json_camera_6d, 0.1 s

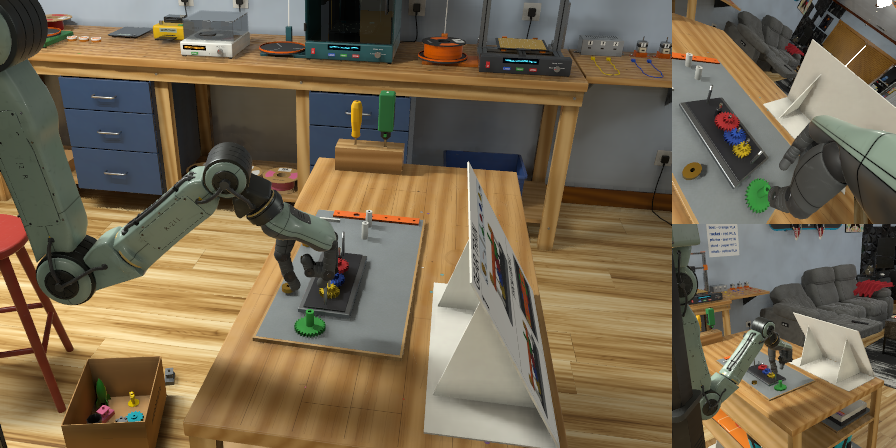R -47 100 1159, 1 88 48, 99 -8 12, 16, tips 20 30 149, 20 78 150, 8 52 89, -13 49 80. Base. Camera 740, 1 -88 -47
{"arm": {"position": [-0.047, 0.100, 1.159], "rotation": [-0.147, -0.471, 0.870, 0.989, -0.078, 0.125], "gripper": 0.016, "thumb": [0.020, 0.030, 0.149], "index": [0.020, 0.078, 0.150], "middle": [0.008, 0.052, 0.089], "ring": [-0.013, 0.049, 0.080]}, "base": [0.000, 0.000, 0.000]}

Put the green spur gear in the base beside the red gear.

{"arm": {"position": [-0.048, 0.116, 1.161], "rotation": [-0.144, -0.468, 0.872, 0.990, -0.077, 0.121], "gripper": 0.013, "thumb": [0.019, 0.032, 0.148], "index": [0.020, 0.076, 0.150], "middle": [0.007, 0.052, 0.089], "ring": [-0.013, 0.049, 0.080]}, "base": [0.000, 0.000, 0.000]}
